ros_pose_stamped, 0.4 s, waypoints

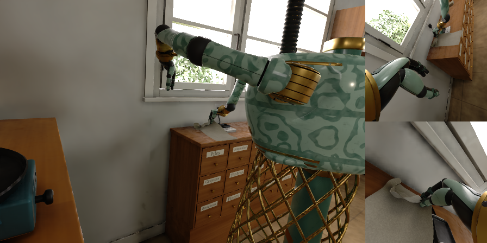R 287 -597 810, 28 -28 -92, 44 -81 38, 0, tips 11 36 105, 21 45 106, 1 42 107. L 432 -104 1035, 0 1 -100, -9 100 1, 46, tips 13 -9 105, 17 -69 105, 3 -69 105. Camera 217 682 1088, 19 -96 -22, -98 -21 7
right_pose: {position: {x: 0.2867, y: -0.5973, z: 0.8104}, orientation: {x: 0.947, y: 0.250, z: 0.102, w: 0.174}}
right_gripper: {position: 0.0000}
right_thumb: {thumb_x: 0.0113, thumb_y: 0.0362, thumb_z: 0.1052}
right_index: {index_x: 0.0206, index_y: 0.0446, index_z: 0.1061}
right_middle: {middle_x: 0.0011, middle_y: 0.0416, middle_z: 0.1072}
left_pose: {position: {x: 0.4320, y: -0.1037, z: 1.0351}, orientation: {x: 0.044, y: -0.999, z: -0.003, w: 0.001}}
left_gripper: {position: 0.0465}
left_thumb: {thumb_x: 0.0128, thumb_y: -0.0095, thumb_z: 0.1050}
left_index: {index_x: 0.0174, index_y: -0.0685, index_z: 0.1053}
left_middle: {middle_x: 0.0034, middle_y: -0.0685, middle_z: 0.1050}

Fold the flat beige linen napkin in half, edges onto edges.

right_pose: {position: {x: 0.2887, y: -0.6041, z: 0.8118}, orientation: {x: 0.970, y: 0.131, z: 0.145, w: 0.144}}
right_thumb: {thumb_x: 0.0146, thumb_y: 0.0585, thumb_z: 0.0973}
right_index: {index_x: 0.0170, index_y: 0.0312, index_z: 0.1003}
right_middle: {middle_x: 0.0040, middle_y: 0.0316, middle_z: 0.1020}
left_pose: {position: {x: 0.4318, y: -0.1039, z: 1.0352}, orientation: {x: 0.044, y: -0.999, z: -0.003, w: 0.001}}
left_gripper: {position: 0.0463}
left_thumb: {thumb_x: 0.0130, thumb_y: -0.0096, thumb_z: 0.1050}
left_index: {index_x: 0.0174, index_y: -0.0684, index_z: 0.1053}
left_middle: {middle_x: 0.0034, middle_y: -0.0694, middle_z: 0.1055}
